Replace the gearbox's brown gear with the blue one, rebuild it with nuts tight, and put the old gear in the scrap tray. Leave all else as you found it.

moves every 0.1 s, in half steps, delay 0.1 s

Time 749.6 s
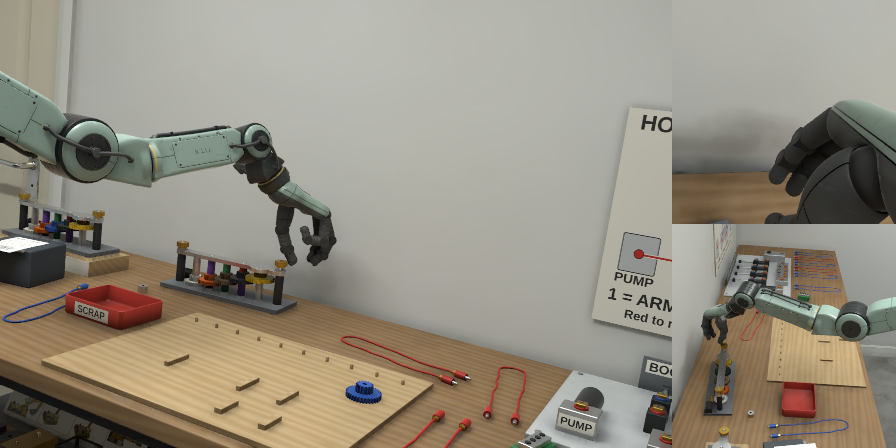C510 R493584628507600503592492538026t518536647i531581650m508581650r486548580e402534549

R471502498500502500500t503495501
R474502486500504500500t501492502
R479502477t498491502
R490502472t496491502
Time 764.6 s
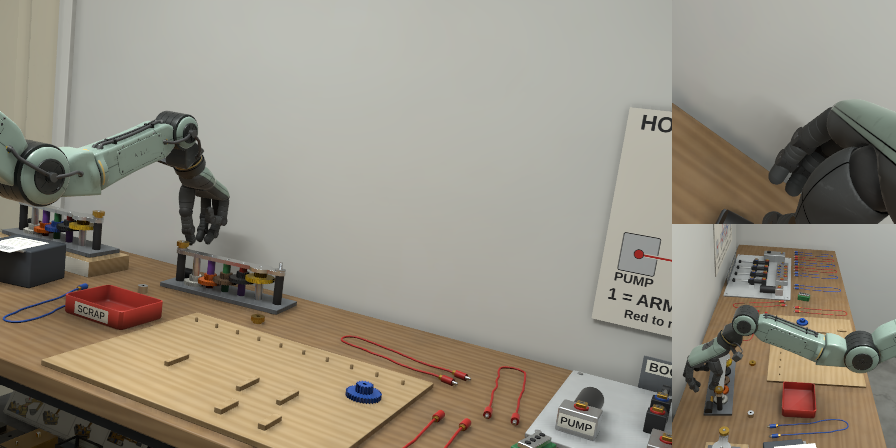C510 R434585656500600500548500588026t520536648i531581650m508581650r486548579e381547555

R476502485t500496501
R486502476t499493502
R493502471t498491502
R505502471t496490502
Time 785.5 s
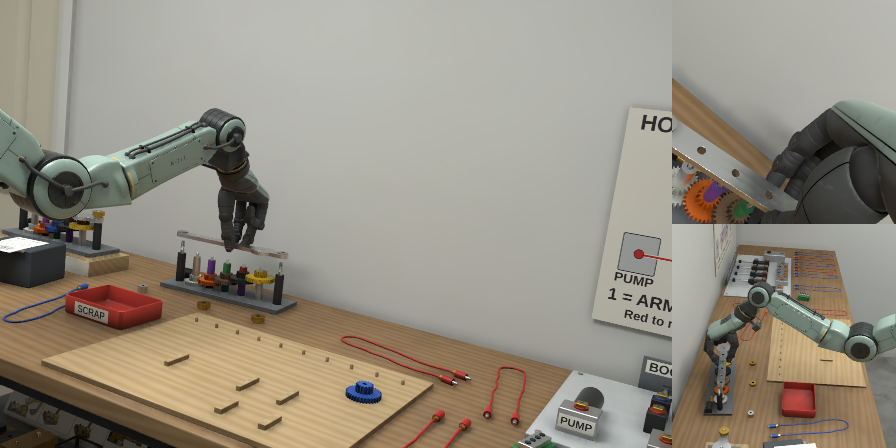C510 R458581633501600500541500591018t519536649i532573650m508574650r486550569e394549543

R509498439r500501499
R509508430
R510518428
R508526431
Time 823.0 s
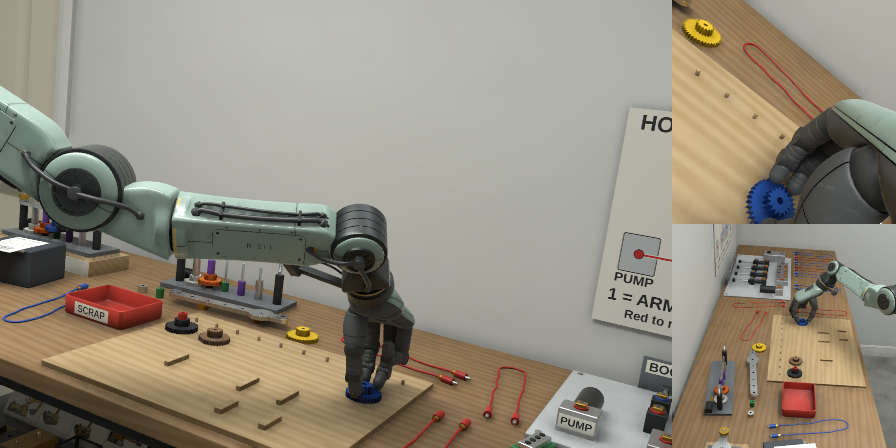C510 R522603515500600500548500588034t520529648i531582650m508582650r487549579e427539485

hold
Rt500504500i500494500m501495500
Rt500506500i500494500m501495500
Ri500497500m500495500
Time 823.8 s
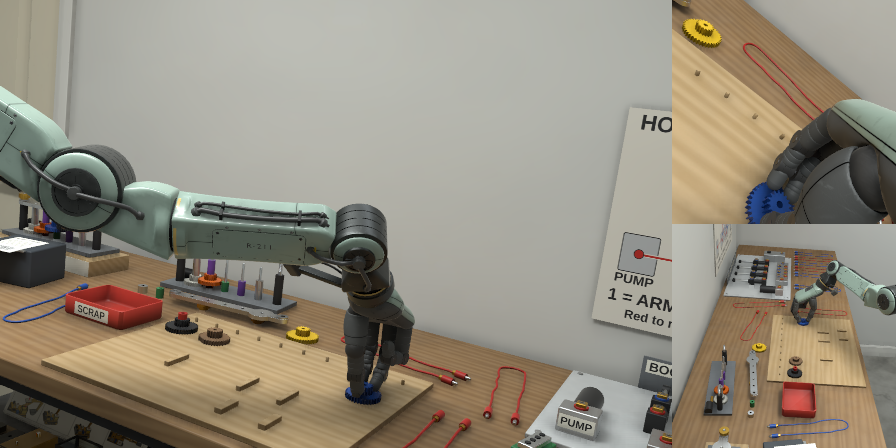C510 R522603515500600500548500588020t519534649i531574649m508572650r487549579e427539485

R500498500t500508499i499495500
R499478502m499496499
R496456507t500506498m499495498r500500497
R481446531t501508498i500496499r500500497
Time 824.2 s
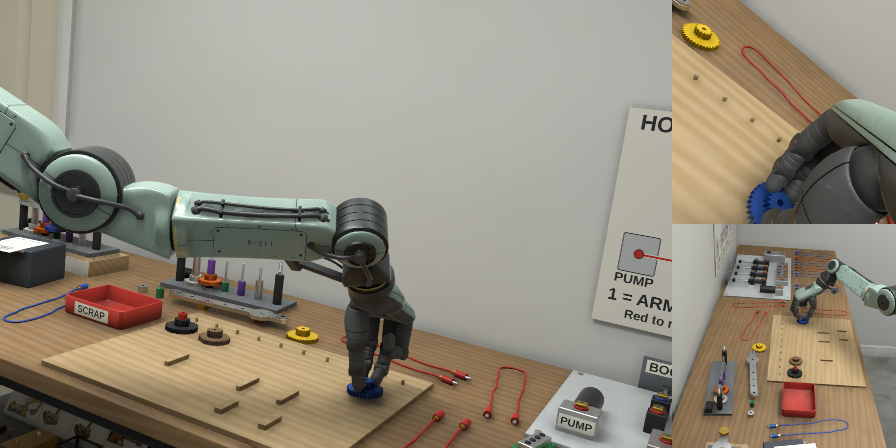C510 R522600515500600500548500588015t519538649i530571650m508573650r487549576e426539485

R467446555t501510497i500495498m500495498r500500497
R460454574500498500500t501511497i499495498m500495498r500501497
R454464584t501512497m500494498r500501497
R451472589501498503500i499495499r500501497
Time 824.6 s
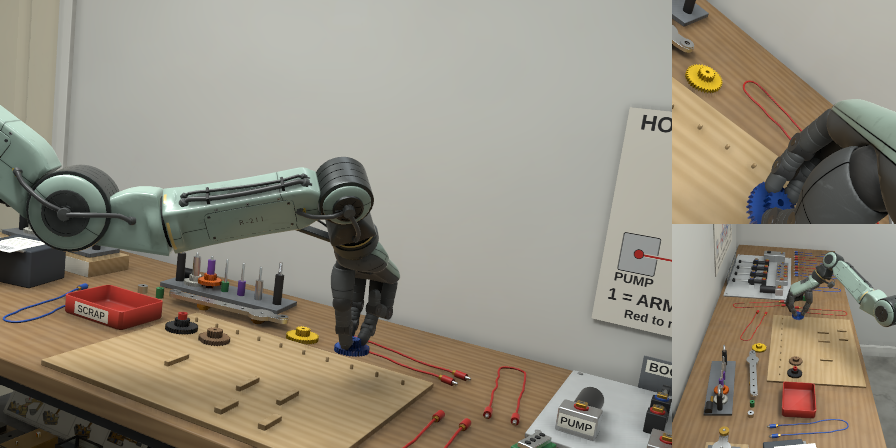C510 R515589528501600500547500588014t520538648i531570650m508572649r487549571e421547490

R448476590501498503500i499495498r500501497
R448478590i499494498
R448482590500498500500
R450484591t500511497r500501499
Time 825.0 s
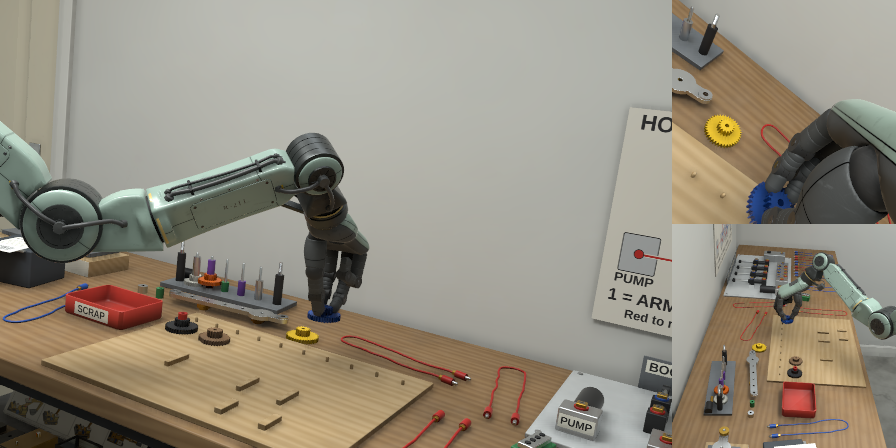C510 R504583548501600500546500589013t520539648i531570650m508572650r487551568e415553500

R450484591501498503500
R450486591
R448490590500498500500
R448490590500496500500
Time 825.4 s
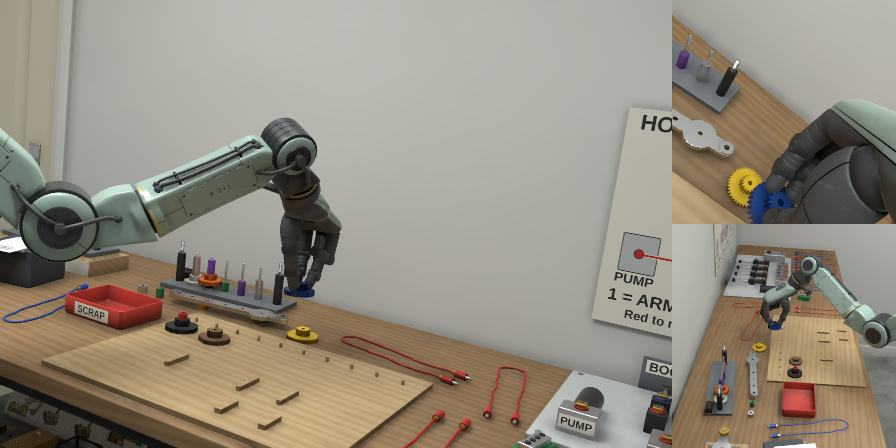C510 R492580569500600500545500589013t519539648i531569649m508572650r487551567e410556510

R450490591
R450490591
R449494593503498499500
R448496590
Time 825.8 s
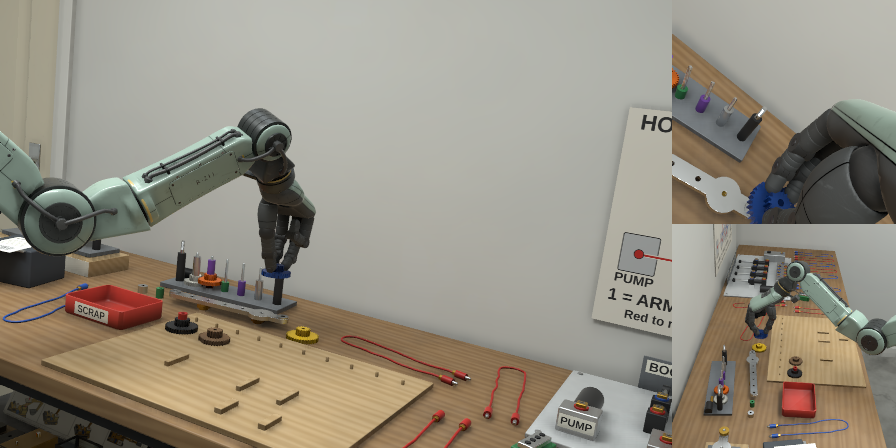C510 R481578589500600500544500590013t519539648i531569649m508572650r487551567e405556520

R448496590500498500500
R450498591500498500500
R447500592
R448504590
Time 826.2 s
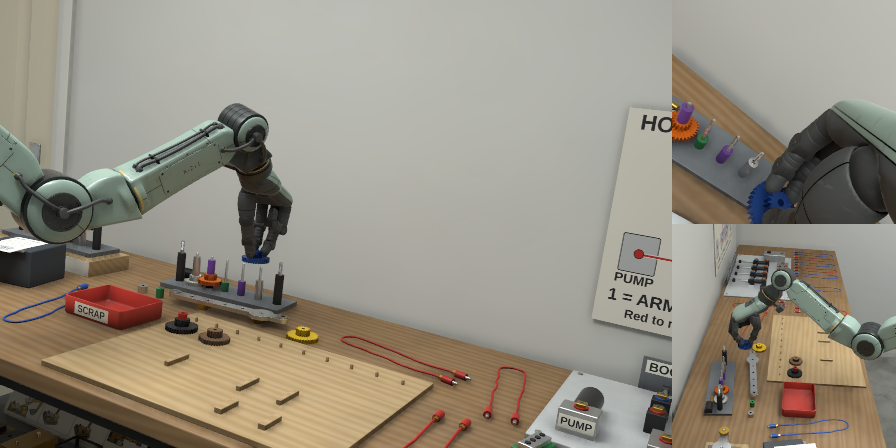C510 R470578610500600500543500590013t519539648i531569649m508572650r487551567e400555530

R450506591501498498500
R454510584
R458516573502498501500
R469520552
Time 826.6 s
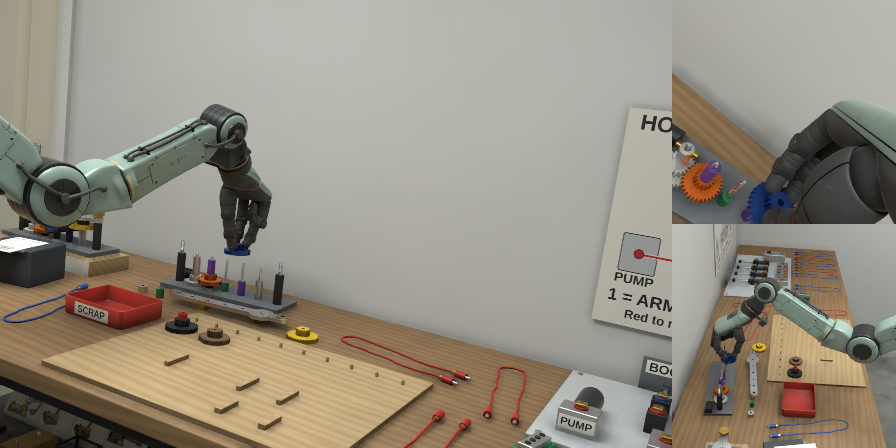C510 R459580629500600500542500591013t519539648i531569649m508572650r487551567e395551540

R485522528
R494514511
hold
hold
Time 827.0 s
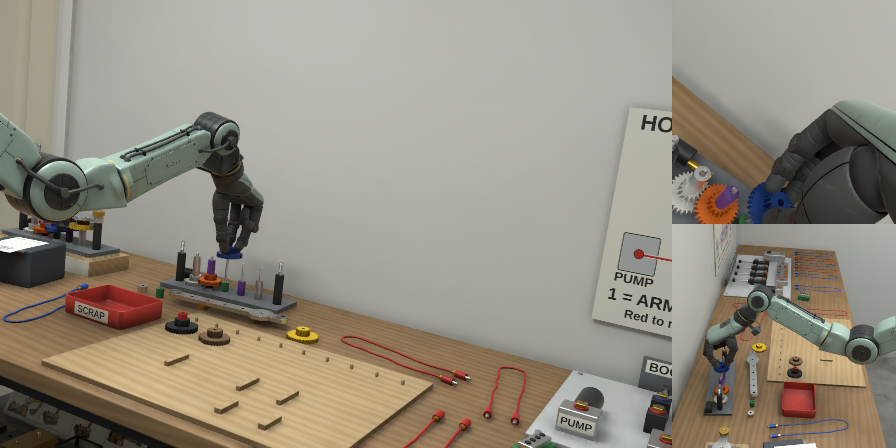C510 R455583635500600500541500591013t519539648i531569649m508572650r487551567e392550544

R497502501
R496504500
R496508500
R498510499
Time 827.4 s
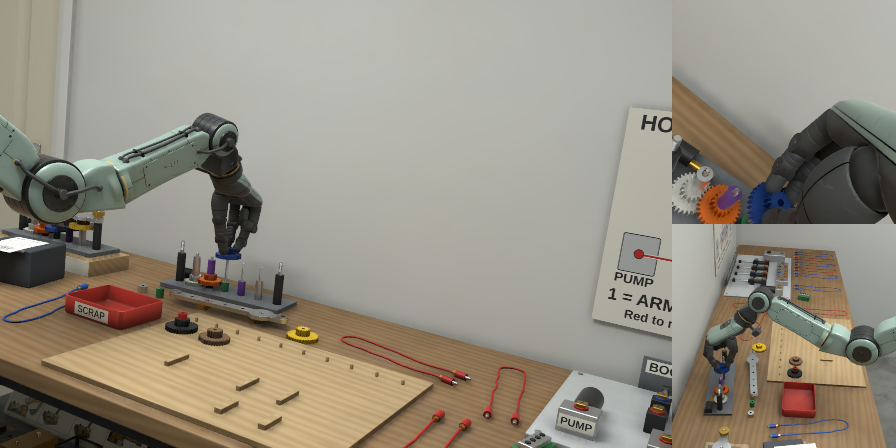C510 R455584635500600501541500591013t519539648i531569649m508572650r487551567e392551544

R500512500
R500510500
R500506500
hold
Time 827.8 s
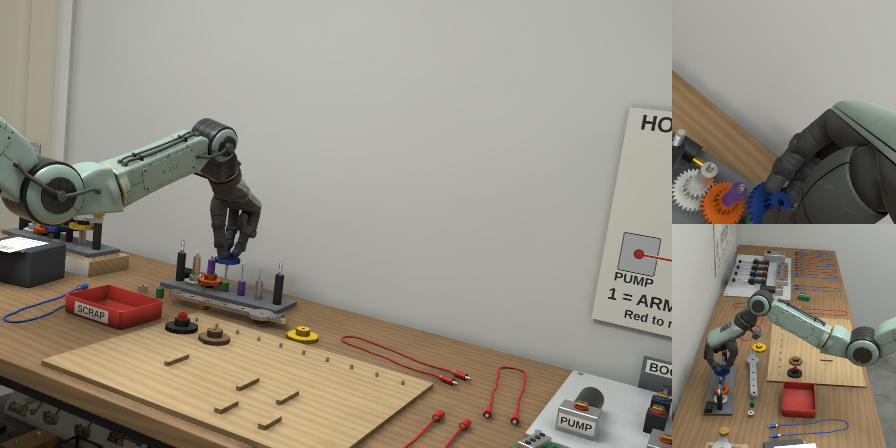C510 R455587635500600500541500591013t519539648i531569649m508572650r487551567e391551543

hold
hold
R500512500
R500528500
R500536500
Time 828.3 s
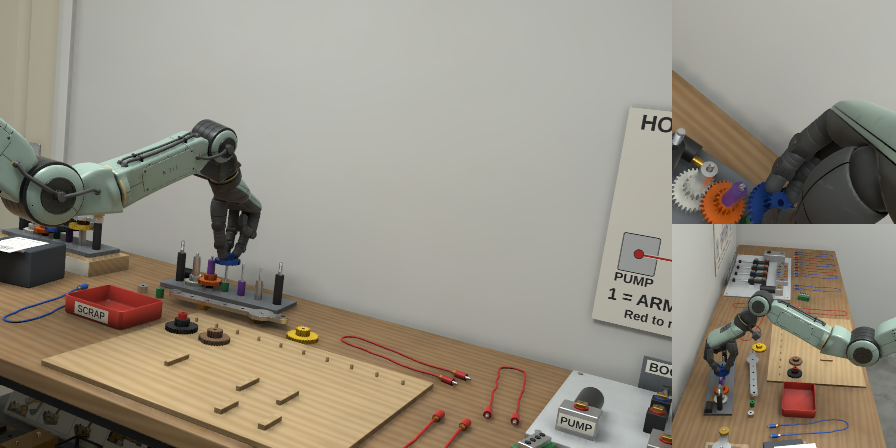C510 R455588635500600501541500591013t519539648i531569649m508572650r487551567e391552543

R500536500
R498532499
R500522500
R500512500
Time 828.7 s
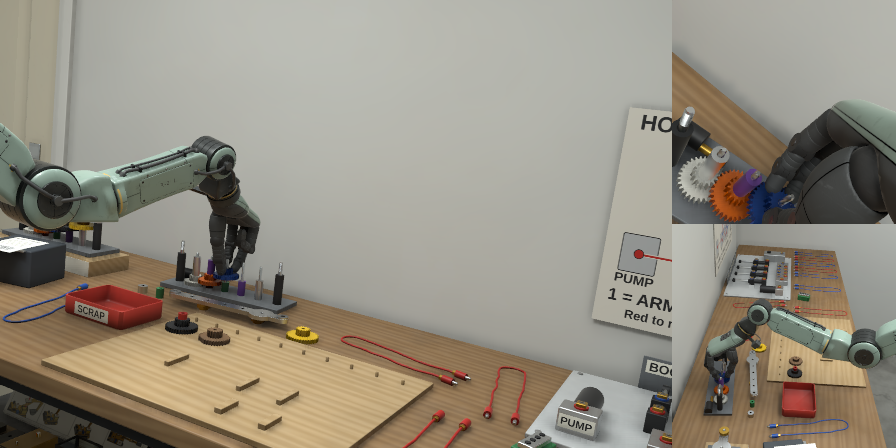C510 R455595635499600500541500591013t519539648i531569649m508572650r487551567e390553542

hold
hold
hold
hold
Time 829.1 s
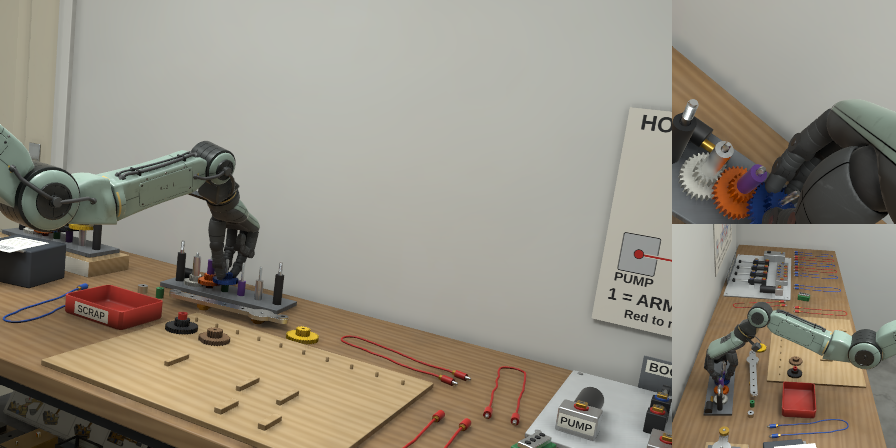C510 R455597635500600501541500591013t519539648i531569649m508572650r487551567e390553542

Rt501507498i499496498m500496498
Rt500502500i500499500m500499500
Rt500499500i500501500m500501500
hold
Ri500501500m500501500
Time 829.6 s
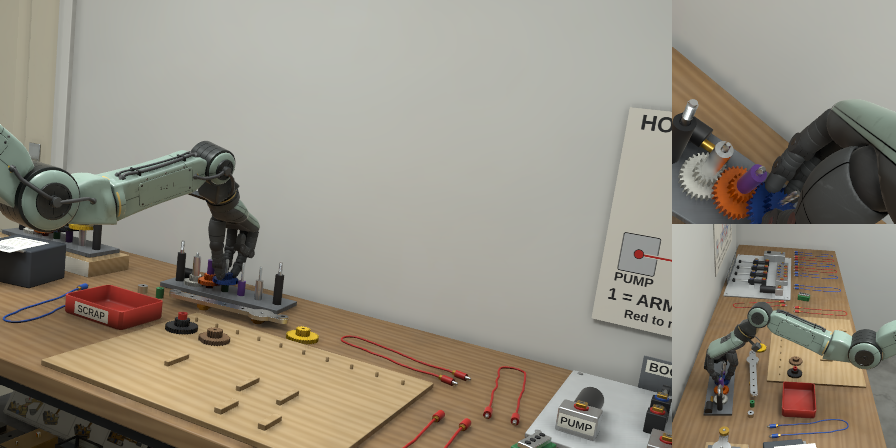C510 R455597635500600501541500591016t519537649i531570650m508574650r487551567e390553542

Rt500499500i500501500m500501500
Rt500496500i500504500m500504500
Rt501493500i500510500m500508500r500498504
Rt501495500m500506500r500499506
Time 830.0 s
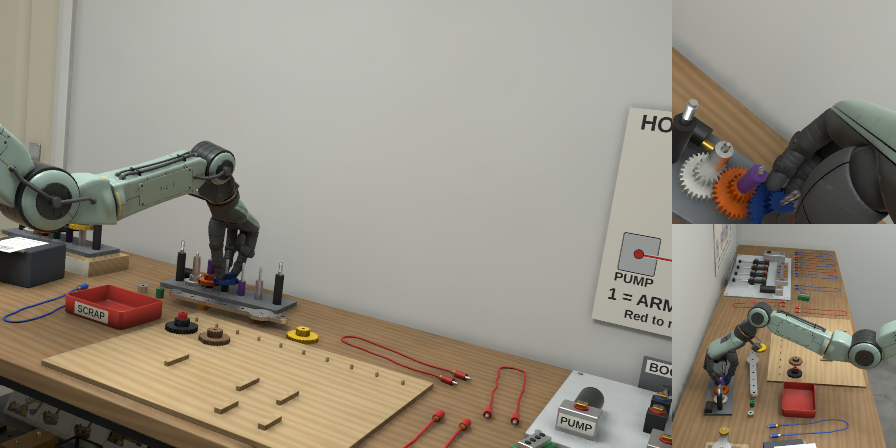C510 R455597635500600501541500591022t519534649i531573650m508577650r487551567e390553542

Rt501499500i500505500m500503500r500499506
Rt500501500r500499507
Rr500499506
R500494500r500499505
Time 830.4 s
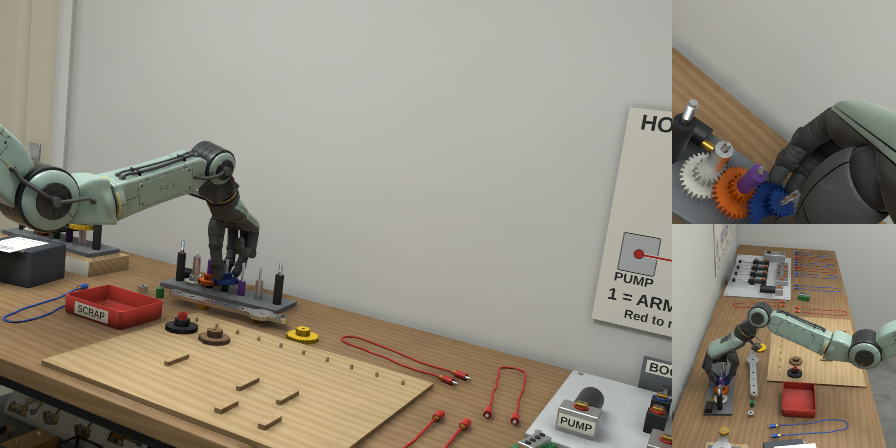C510 R455597635500600501541500591030t520531649i531580650m508581650r487549576e390553542

R500478500
R500458500
R498438499
R489434494
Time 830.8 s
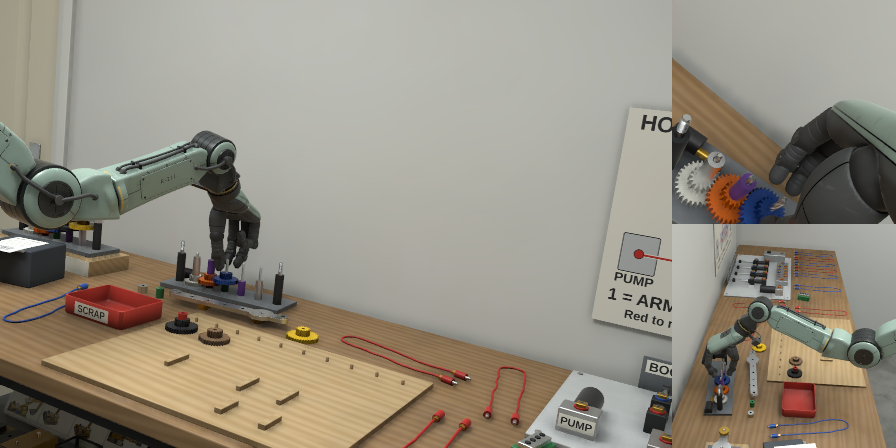C510 R455590635500600501541499591030t519532649i531580650m508581650r487548580e391553542

R460456481
R434484466
R422506459
R422520459
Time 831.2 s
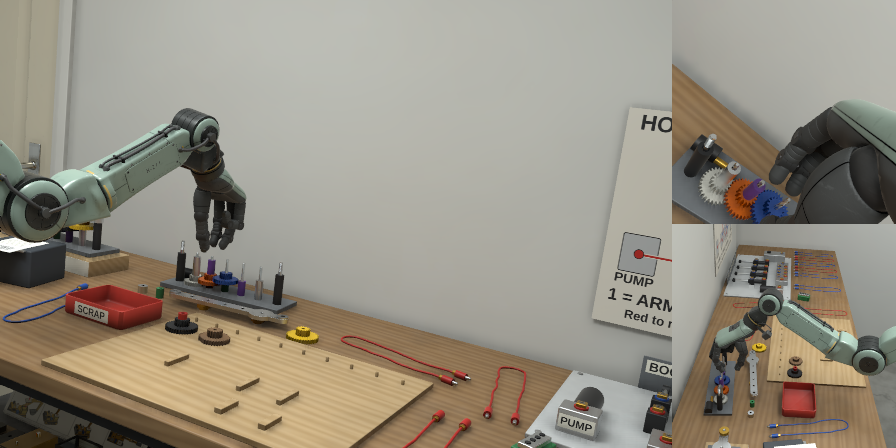C510 R445582630500600501541499591030t519532649i531580650m508581650r487548580e387558540

R423534462497498501500
R428544465
R443550471
R461552479
